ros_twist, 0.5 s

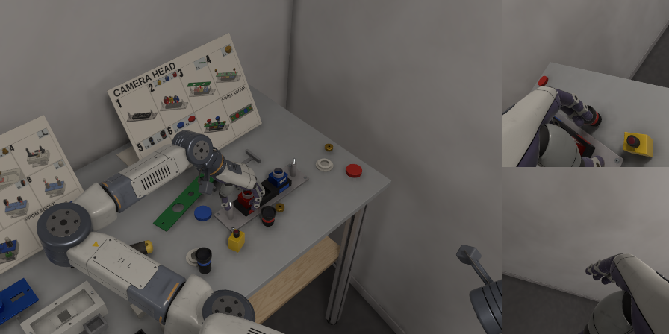R 519 42 274, 0 0 -100, 100 0 0, 96, tips 15 -12 123, 21 106 124, 4 106 125, -13 107 122, -28 104 102. L 210 593 111, -1 0 -100, -99 14 1, 49, tips 15 -15 125, 24 -79 126, 7 -78 125, -10 -40 66, -21 -39 60. Base. Camera -17 -206 1097, 21 67 -72, 95 -30 0

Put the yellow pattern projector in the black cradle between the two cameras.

right_twist: {linear: {x: 0.000, y: 0.000, z: 0.000}, angular: {x: 0.00, y: 0.00, z: 0.00}}
right_gripper: {position: 0.096}
right_thumb: {thumb_x: 0.000, thumb_y: 0.000, thumb_z: 0.000}
right_index: {index_x: 0.000, index_y: 0.000, index_z: 0.000}
right_middle: {middle_x: 0.000, middle_y: 0.000, middle_z: 0.000}
right_ring: {ring_x: 0.000, ring_y: 0.000, ring_z: 0.000}
right_little: {little_x: 0.000, little_y: 0.000, little_z: 0.000}
left_twist: {linear: {x: -0.039, y: -0.069, z: -0.002}, angular: {x: 0.02, y: -0.01, z: -0.40}}
left_gripper: {position: 0.048}
left_thumb: {thumb_x: 0.000, thumb_y: 0.000, thumb_z: 0.000}
left_index: {index_x: 0.000, index_y: 0.000, index_z: 0.000}
left_middle: {middle_x: 0.000, middle_y: 0.000, middle_z: 0.000}
left_ring: {ring_x: 0.000, ring_y: 0.000, ring_z: 0.000}
left_little: {little_x: 0.000, little_y: 0.000, little_z: 0.000}
cmd_vel: {linear: {x: 0.000, y: 0.000}, angular: {z: 0.000}}
